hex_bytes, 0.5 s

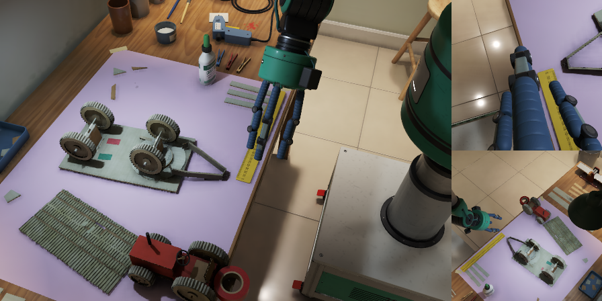R 81 657 563, -23 82 -52, -96 -29 -3, 61. Camera 1512, 0 76 65, 100 -1 0

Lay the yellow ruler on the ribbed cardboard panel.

3427195E386681776D78A
